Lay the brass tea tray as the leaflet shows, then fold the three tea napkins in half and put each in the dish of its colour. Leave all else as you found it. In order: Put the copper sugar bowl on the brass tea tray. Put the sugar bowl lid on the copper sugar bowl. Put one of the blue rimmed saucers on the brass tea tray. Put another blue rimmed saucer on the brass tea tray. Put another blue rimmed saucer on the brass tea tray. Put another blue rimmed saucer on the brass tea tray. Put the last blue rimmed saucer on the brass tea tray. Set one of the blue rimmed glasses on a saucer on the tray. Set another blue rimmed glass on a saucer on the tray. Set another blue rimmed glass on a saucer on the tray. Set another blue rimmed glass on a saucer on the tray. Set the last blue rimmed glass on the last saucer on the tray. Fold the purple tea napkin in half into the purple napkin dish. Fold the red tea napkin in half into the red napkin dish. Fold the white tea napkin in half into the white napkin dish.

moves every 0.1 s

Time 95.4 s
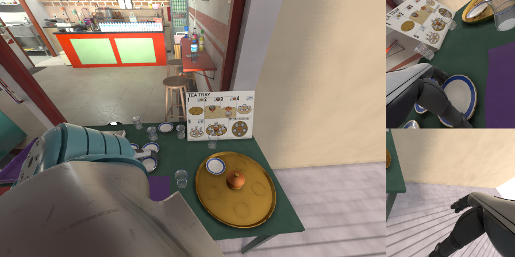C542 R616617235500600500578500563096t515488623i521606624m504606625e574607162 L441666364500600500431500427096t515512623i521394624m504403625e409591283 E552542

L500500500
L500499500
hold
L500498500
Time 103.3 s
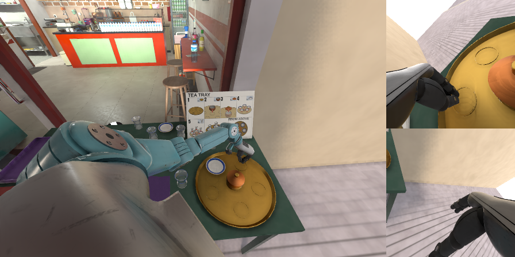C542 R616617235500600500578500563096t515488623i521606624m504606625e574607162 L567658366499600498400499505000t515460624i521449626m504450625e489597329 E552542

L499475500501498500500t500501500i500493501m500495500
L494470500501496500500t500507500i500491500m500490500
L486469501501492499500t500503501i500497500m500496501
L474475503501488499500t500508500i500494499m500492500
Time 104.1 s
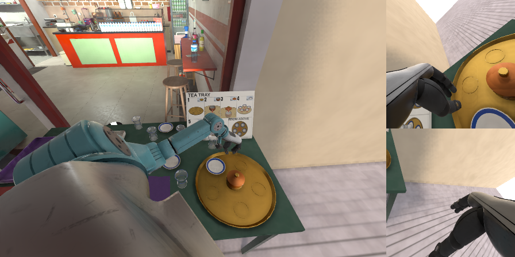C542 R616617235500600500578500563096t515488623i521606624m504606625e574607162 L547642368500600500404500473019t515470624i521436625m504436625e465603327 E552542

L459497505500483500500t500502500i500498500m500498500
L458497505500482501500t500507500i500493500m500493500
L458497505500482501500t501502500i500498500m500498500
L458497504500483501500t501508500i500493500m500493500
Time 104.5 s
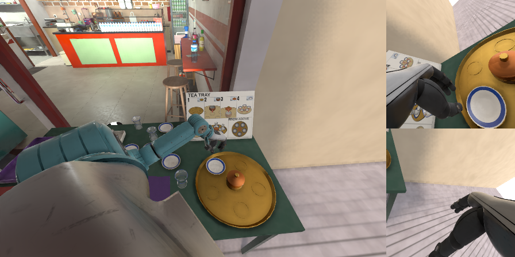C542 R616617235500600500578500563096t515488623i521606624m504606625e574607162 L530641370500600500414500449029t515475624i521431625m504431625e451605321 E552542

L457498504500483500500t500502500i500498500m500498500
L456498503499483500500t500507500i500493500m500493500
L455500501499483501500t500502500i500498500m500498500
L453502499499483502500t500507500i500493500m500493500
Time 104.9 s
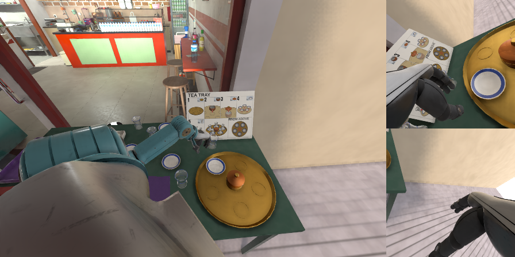C542 R616617235500600500578500563096t515488623i521606624m504606625e574607162 L511640370500600499429499430040t515480624i521426625m504425625e438604313 E552542

L453504498499483502500t500502500i500498500m500498500
L453504497498484502500t500507500i500493500m500493500
L453505497498484502500t500502500i500498500m500499500e482500472
L454506497498485502500t500507500i500493500m500494500
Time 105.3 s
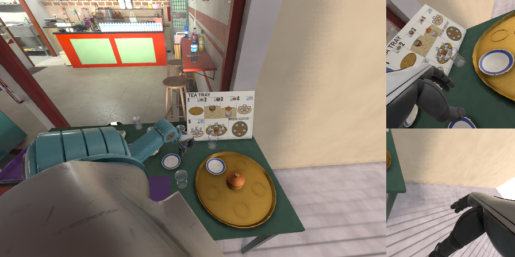C542 R616617235500600500578500563096t515488623i521606624m504606625e574607162 L492642369499600496447496415050t515485624i521420625m504420625e429604302 E552542

L455506496498485502500t500502500i500499500m500499500
L459506496499486501500t500507500i500494500m500493500
L464507497499488501500t500502500i500499500m500498500
L471509498499490501500t500507500i500493500m500493500
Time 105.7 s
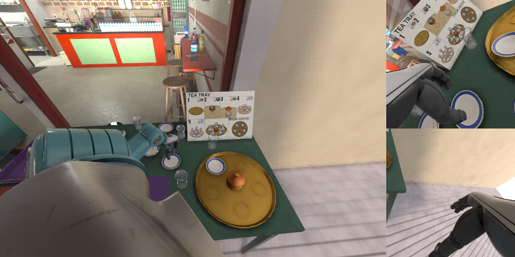C542 R616617235500600500578500563096t515488623i521606624m504606625e574607162 L475645367499600494464494407060t515491624i521416625m504415625e424603291 E552542

L479511498499493501500t500511500i500490500m500490500
L488512499499496501500t500516500i500484500m500485500
L495512500t501517499i500486500m500483500
L500508500t501517496i500483496m500482497
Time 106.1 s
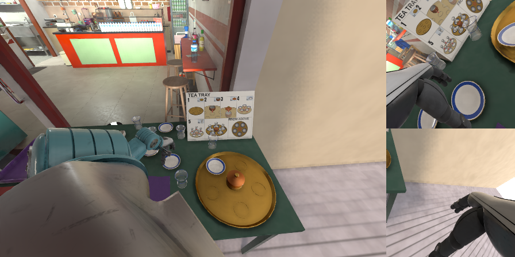C542 R616617235500600500578500563096t515488623i521606624m504606625e574607162 L471649367498600493469493405095t515508624i522398625m504398626e423603287 E552542

L501503500t500517493i500484492m500482493
Lt500513494i500487493m500488494
Lt500507496
Li500497498
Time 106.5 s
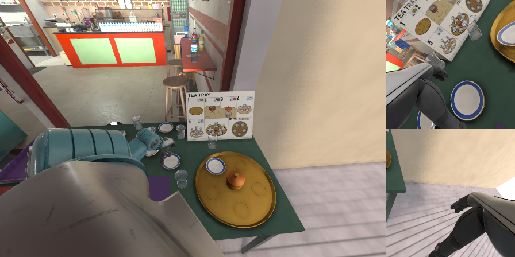C542 R616617235500600500578500563096t515488623i521606624m504606625e574607162 L471650367498600493469493405096t516522618i522383618m504384619e423603287 E552542

L500502500
L500505500
L500509500t500501499i500499499m500499499
L500511501
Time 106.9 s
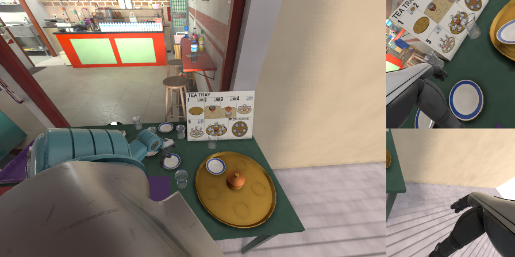C542 R616617235500600500578500563096t515488623i521606624m504606625e574607162 L471652367498600493469493405096t516522617i522384618m504383619e424604287 E552542

L500513501t500502499
L500516501
L501518501
L501518501m500499500
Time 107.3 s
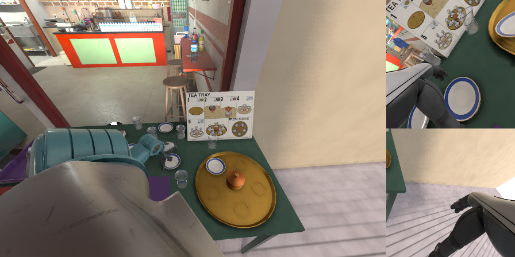C542 R616617235500600500578500563096t515488623i521606624m504606625e574607162 L471659367498600493469492405096t516524617i522383617m504382618e426605287 E552542

L500517501
L500515501
L500513500
L500511500
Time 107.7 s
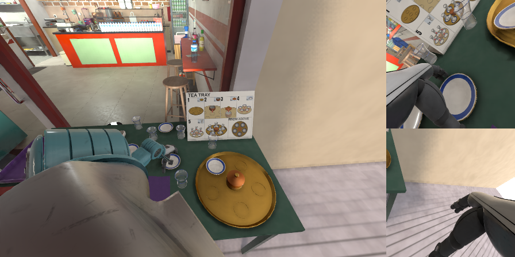C542 R616617235500600500578500563096t515488623i521606624m504606625e574607162 L471665367498600493469493405096t516524617i522383617m504382618e427606286 E552542

L500509500
L500506500
L500504500
hold
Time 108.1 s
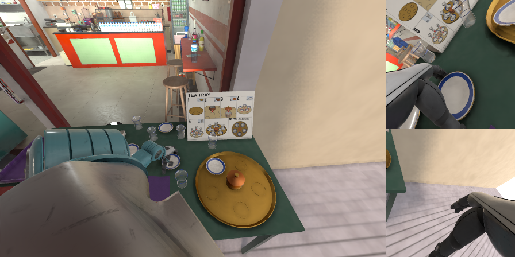C542 R616617235500600500578500563096t515488623i521606624m504606625e574607162 L471667368498600493469493405096t516524617i522383617m504382618e428607286 E552542

hold
hold
Lt500495503i500505503m500505503
hold
Lm500505503
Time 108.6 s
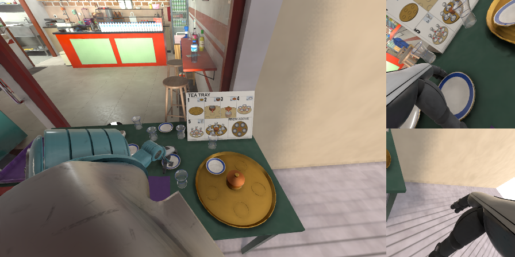C542 R616617235500600500578500563096t515488623i521606624m504606625e574607162 L471667368498600494469494405096t516520619i522387620m504383620e428607286 E552542

Lt500497501i500504502m500506503
Li499500500m500506503
Li500499499m501507503
Lt500499500i500498499m501507503
Lt500497502m501508503
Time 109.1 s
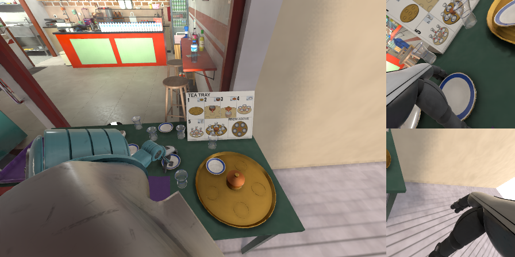C542 R616617235500600500578500563096t515488623i521606624m504606625e574607162 L471666368498600495469494405096t515517620i521387619m504384621e428607286 E552542

Li500498499m500508503
Lt500497502m500508503
Lt500496502m500508503
Lm500509504
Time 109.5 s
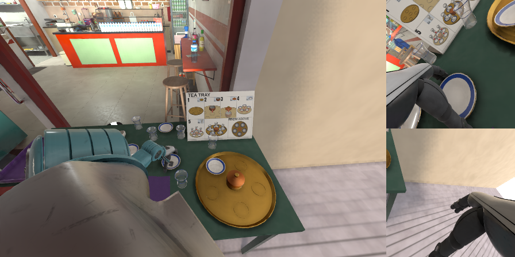C542 R616617235500600500578500563096t515488623i521606624m504606625e574607162 L471666368498600495469495405096t515514622i521385619m503385622e428607286 E552542

Lt500497501m501509503
L499504498t500496502m501510503
Lm501511502
hold
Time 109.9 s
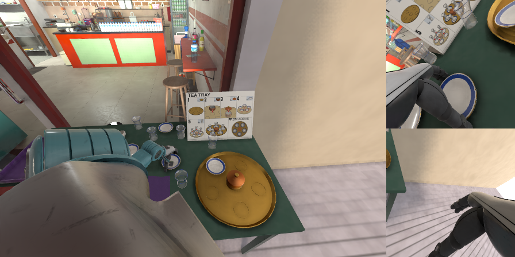C542 R616617235500600500578500563096t515488623i521606624m504606625e574607162 L471666368499600495469495405096t515510624i521385619m504386623e428607286 E552542

hold
Lm500509502
Lm500508502
hold
Lm500503501
hold
Lt500501500m501504501
Lt500498500i500502501m501506501
hold
Li500502501
Lm500506502
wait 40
L500503498
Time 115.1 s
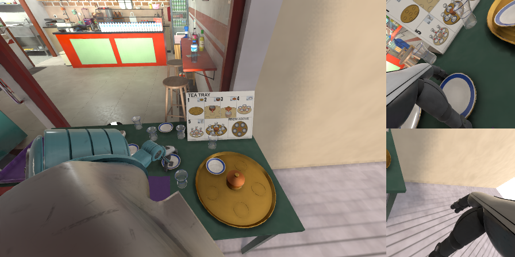C542 R616617235500600500578500563096t515488623i521606624m504606625e574607162 L471666368498600495469495405096t515508624i521387620m504386622e428607286 E552542

L500502497499500500500
L501501497
hold
L500501499499500500500
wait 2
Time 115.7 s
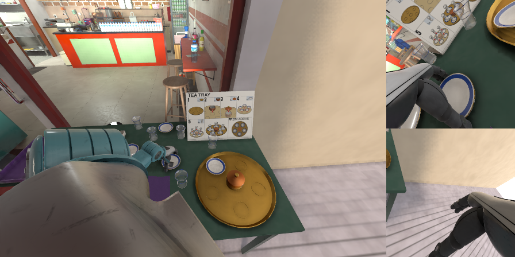C542 R616617235500600500578500563096t515488623i521606624m504606625e574607162 L472666368499600495469495405096t515508624i521387620m503388623e428607285 E552542

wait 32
L500501499501500500500
L500501498502500500500
L500501498503500499500
L500500499503500499500
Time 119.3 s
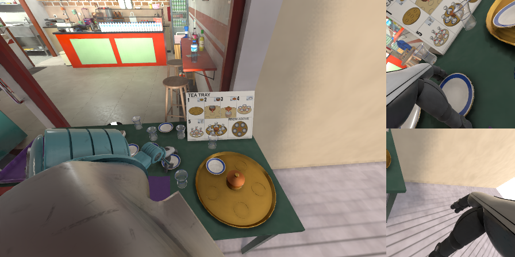C542 R616617235500600500578500563096t515488623i521606624m504606625e574607162 L472666367500600498469498405096t515508624i521387620m504391624e428607283 E552542

hold
hold
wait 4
Lt500503499i500503502m500504501
hold
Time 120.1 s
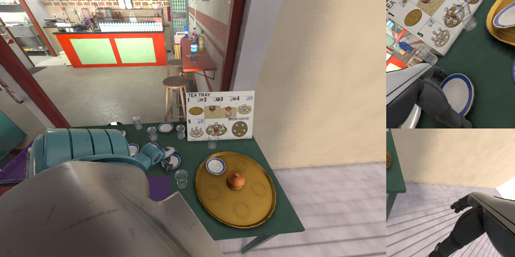C542 R616617235500600500578500563096t515488623i521606624m504606625e574607162 L472666367500600500469500405096t515509623i521388620m504393624e428607282 E552542

Lt500503500i500503502m500504501
Li500498499m500504500
Lt500500501i500498499m500506501
Lt500494501m500506500
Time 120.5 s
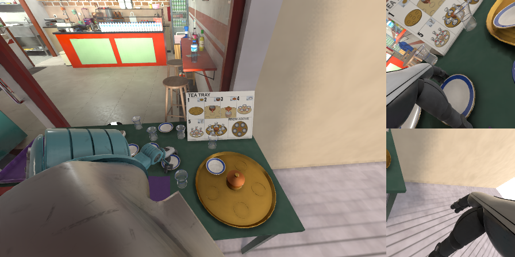C542 R616617235500600500578500563096t515488623i521606624m504606625e574607162 L472666367500600500469500405096t515511623i521387620m504398625e428607282 E552542

Lt500497501m500500501
Lt500498500i500501500m500501500
Lt500495501i500503501m500502500
Lt500496501
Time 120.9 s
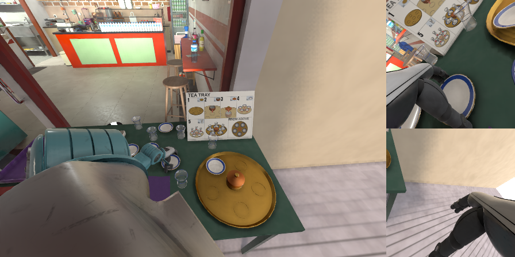C542 R616617235500600500578500563096t515488623i521606624m504606625e574607162 L472666367500600500469500405096t516508624i521389621m504398625e428607282 E552542

Li500503502m500504500
hold
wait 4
Lt499498501
hold
